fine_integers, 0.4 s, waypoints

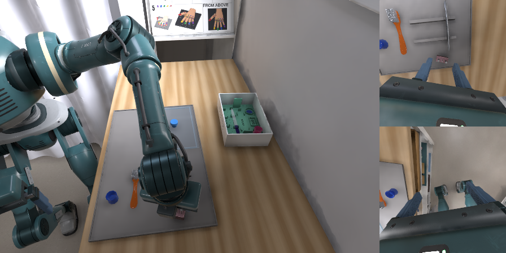R 413 54 92, 0 0 -100, 0 -100 0, 110. L 534 380 85, -16 13 -98, 63 77 0, 51. Base. Camera 737 307 565, -62 33 -72, 46 89 1
41303,5384,9163,31415,0,0,11000,53367,37951,8462,-9893,-27712,-1048,5053,0,0,0

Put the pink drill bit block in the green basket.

41304,5377,9158,31416,-3,-2,11000,53499,38149,3080,-9773,-27754,-1036,5053,1,-11,1
